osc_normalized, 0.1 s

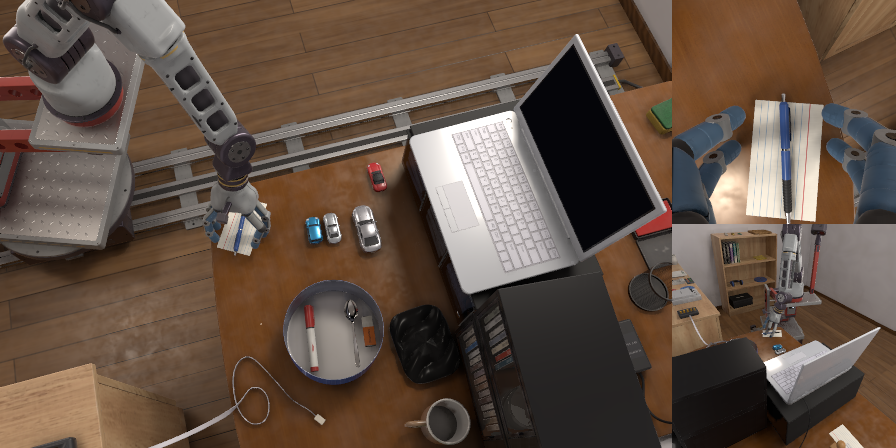R 692 -291 27, -2 -41 -91, -100 8 -1, 68, tips 18 -42 146, 18 42 146, -18 50 146, -18 -51 146. Base. Camera 935 -716 1254, -2 35 -93, 100 8 0

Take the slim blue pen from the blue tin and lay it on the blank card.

[-0.010, 0.006, 0.117, 0.000, 0.000, 0.000, -0.10, 0.000, 0.000, 0.000, 0.000, 0.000, 0.000, 0.000, -0.046, 0.003, 0.000, 0.049, 0.002, 0.000, 0.000, 0.000]
